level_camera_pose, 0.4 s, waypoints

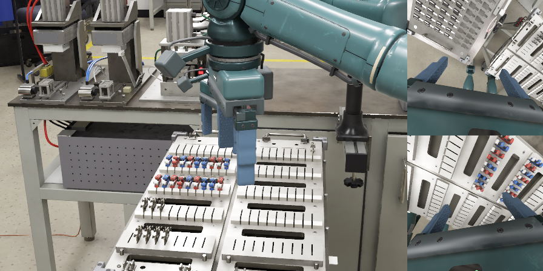R 28 492 1236, -2 100 3, -53 -4 85, 110. L 33 315 730, 0 100 0, -16 0 99, 110. Base. Camera 1432, -1 37 93, 100 2 0
R507623559498600503447496585110 L508579433500600500484500599110 B500500500

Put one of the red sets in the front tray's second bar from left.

R512630560499600501492499600110
